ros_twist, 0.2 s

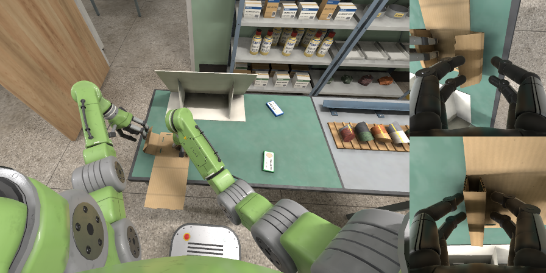R 487 114 881, 17 0 -99, -2 100 0, 41, tips 18 -29 147, 18 28 146, -18 29 147, -18 -29 147. L 491 317 946, -1 -41 -91, -1 91 -41, 40, tips 18 28 147, 18 -28 146, -18 -28 146, -18 28 146. Base. Head 4 58. Camera 100 6 1595, 53 4 -85, 7 -100 0

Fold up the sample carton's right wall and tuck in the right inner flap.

right_twist: {linear: {x: 0.000, y: 0.000, z: 0.000}, angular: {x: 0.00, y: 0.00, z: 0.00}}
right_gripper: {position: 0.051}
right_thumb: {thumb_x: 0.000, thumb_y: 0.000, thumb_z: 0.000}
right_index: {index_x: 0.000, index_y: 0.000, index_z: 0.000}
right_middle: {middle_x: 0.000, middle_y: 0.000, middle_z: 0.000}
right_ring: {ring_x: 0.000, ring_y: 0.000, ring_z: 0.000}
left_twist: {linear: {x: -0.001, y: 0.021, z: -0.045}, angular: {x: -0.04, y: -0.01, z: 0.00}}
left_gripper: {position: 0.040}
left_thumb: {thumb_x: 0.000, thumb_y: 0.000, thumb_z: 0.000}
left_index: {index_x: 0.000, index_y: 0.000, index_z: 0.000}
left_middle: {middle_x: 0.000, middle_y: 0.000, middle_z: 0.000}
left_ring: {ring_x: 0.000, ring_y: 0.000, ring_z: 0.000}
cmd_vel: {linear: {x: 0.000, y: 0.000}, angular: {z: 0.00}}
head: {pan: 0.00, tilt: 0.00}
